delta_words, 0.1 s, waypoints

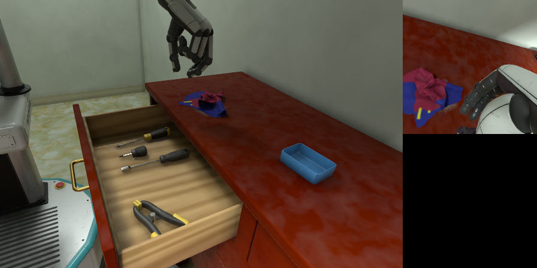R -36 207 689, -17 99 3, 97 17 -17, 22, tips 21 45 177, 34 88 178, 9 88 178, -14 57 93, -30 56 85. Camera 1111, 3 52 85, 100 -5 0

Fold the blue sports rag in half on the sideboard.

R right 20 down 20 away 10 tipaway 0 close 11t500506500i500495500m500495500r500500500l500500499
